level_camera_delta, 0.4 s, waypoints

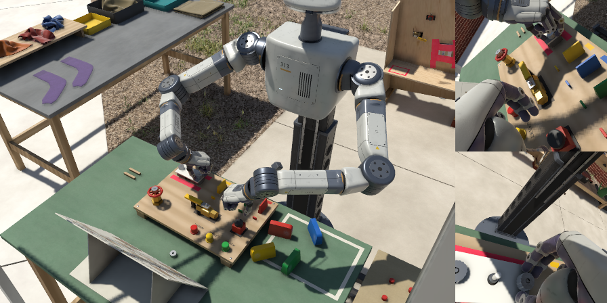R -137 1088 1134, 0 100 -1, 83 0 56, 25, tips 15 26 124, 24 67 126, 6 66 125, -10 40 66, -22 39 59. L 8 1022 897, 0 100 1, 82 1 -57, 41, tips 15 -19 124, 24 -75 126, 7 -74 125, -10 -40 66, -22 -39 60. Base. Camera 2013, -2 65 76, 100 3 0

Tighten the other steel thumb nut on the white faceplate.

R499500501501498500499t500500500i500500500m500499500r500500500l500500500 L500499501500500500501t500500500i500500500m500500500r500500500l500500500 B500500500
